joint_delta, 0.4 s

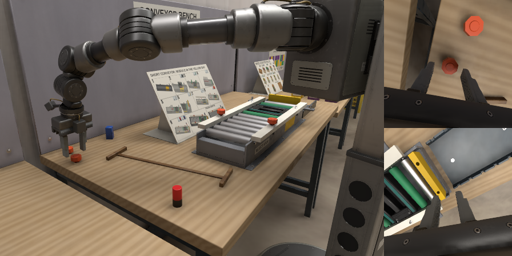R joints 126 51 -120 130 -75 16 -15, 410 -339 1047, 0 0 -100, 0 -100 0, 30. L joints 89 61 -119 44 -59 20 -80, 503 724 866, 13 4 -99, 34 -94 0, 50. Torso joints 751. Base. Camera -358 888 1214, 76 -56 -33, -60 -80 1

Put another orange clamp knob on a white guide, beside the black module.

R500500500499500500500500 L495496500493503501505500 B500500500
